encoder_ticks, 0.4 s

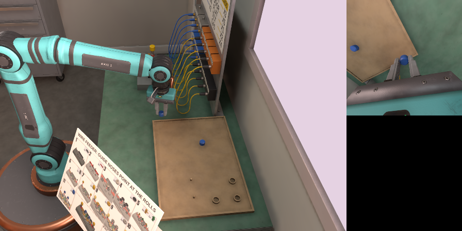R joints 28 -3 103 0 80 -80, 564 -265 116, 0 0 -100, -80 61 0, 23. Base. Camera 192 -1101 1018, 32 63 -71, 90 -44 2
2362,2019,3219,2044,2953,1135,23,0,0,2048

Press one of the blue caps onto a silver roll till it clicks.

2230,2000,3221,2050,2968,1054,0,0,0,2048
